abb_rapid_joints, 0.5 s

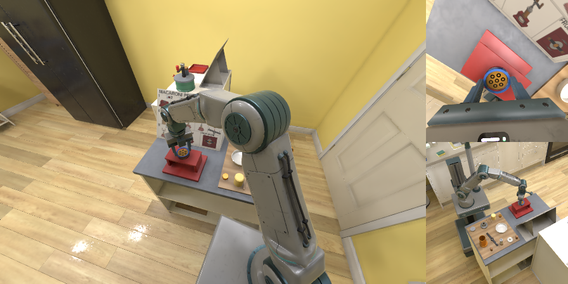R joints -49 34 17 88 -11 59 19, 335 487 927, 0 0 -100, 76 -64 0, 60. Torso joints 455. Camera -4 181 1465, 62 26 -74, 39 -92 0
MoveAbsJ [-48.7,34.5,17.1,88.1,-11.1,59.1,18.8], vmax, fine, tool0;
g_MoveTo 59.8;
Set_torso [455.0];

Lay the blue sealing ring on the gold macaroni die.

MoveAbsJ [-48.9,35.1,17.0,88.8,-11.4,57.8,19.1], vmax, fine, tool0;
g_MoveTo 49.8;
